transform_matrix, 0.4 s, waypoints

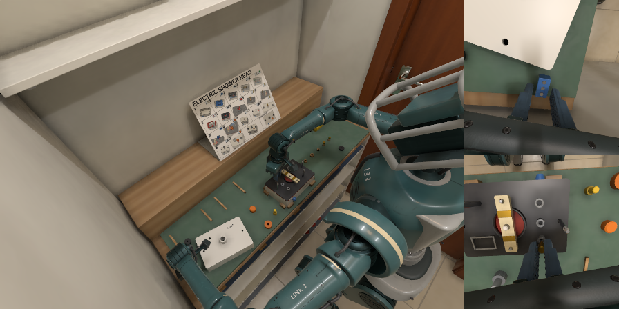R 429 63 113, 0 0 -100, -18 98 0, 10. L 379 564 54, 0 0 -100, -99 16 0, 28. Base. Camera 48 534 936, 56 -38 -74, -66 -74 -13
right matrix: -0.984 -0.177 0.001 0.429 -0.177 0.984 0.005 0.063 -0.001 0.005 -1.000 0.113; gripper: 0.010
left matrix: -0.160 -0.987 0.001 0.379 -0.987 0.160 -0.001 0.564 0.001 -0.001 -1.000 0.054; gripper: 0.028
base: 0.000 0.000 0.000

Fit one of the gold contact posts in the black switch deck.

right matrix: -0.984 -0.176 0.001 0.429 -0.176 0.984 0.004 0.062 -0.002 0.004 -1.000 0.098; gripper: 0.000
left matrix: -0.160 -0.987 0.001 0.378 -0.987 0.160 -0.001 0.564 0.001 -0.001 -1.000 0.054
